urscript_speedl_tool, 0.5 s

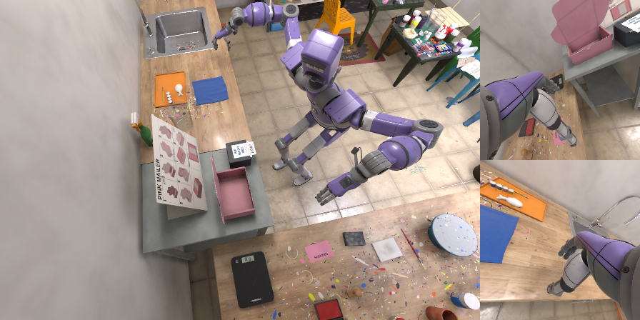R -139 946 1282, 0 100 0, -98 0 17, 67, tips 15 6 124, 21 88 125, 4 88 125, -12 89 122. L 349 897 302, 0 100 0, 88 0 47, 96, tips 15 12 123, 21 -106 124, 4 -106 125, -13 -107 122. Base. Camera 1065, -3 89 45, 100 3 0

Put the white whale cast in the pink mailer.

speedl(in_tool([0.000, 0.000, 0.000, 0.00, 0.00, 0.00]), a=5) # right
rq_move(76) # right
set_thumb([0.000, 0.000, 0.000]) # right
set_index([0.000, 0.000, 0.000]) # right
set_middle([0.000, 0.000, 0.000]) # right
set_ring([0.000, 0.000, 0.000]) # right
speedl(in_tool([0.000, 0.000, -0.001, 0.00, 0.00, 0.00]), a=5) # left
rq_move(0) # left
set_thumb([0.000, 0.000, 0.000]) # left
set_index([0.000, 0.000, 0.000]) # left
set_middle([0.000, 0.000, 0.000]) # left
set_ring([0.000, 0.000, 0.000]) # left
set_base([0.249, -0.106, 0.457])
